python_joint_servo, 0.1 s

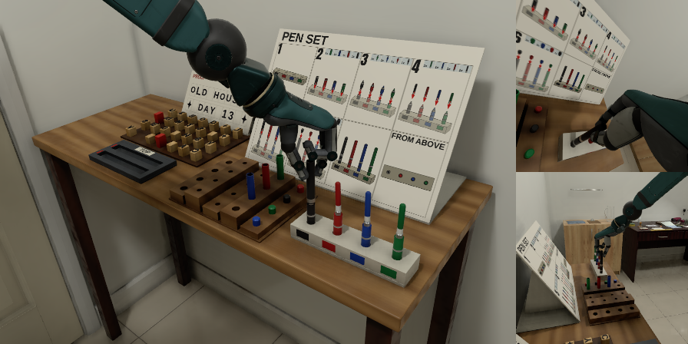R joints 20 35 99 6 0, 658 -201 927, 5 -2 -100, 94 -34 6, 0, tips 14 35 124, 17 57 126, 7 44 71. Torso joints 605. Camera 322 -692 1257, 39 78 -48, 88 -48 -7
arm.servo_j([0.348, 0.603, 1.731, 0.103, 0.000])
arm.gripper.move(0.000)
arm.move_thumb(0.014, 0.035, 0.124)
arm.move_index(0.017, 0.057, 0.126)
arm.move_middle(0.007, 0.044, 0.071)
torso.move(0.605)

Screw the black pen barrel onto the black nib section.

arm.move_thumb(0.016, 0.034, 0.124)
arm.move_index(0.016, 0.058, 0.126)
arm.move_middle(0.007, 0.044, 0.070)
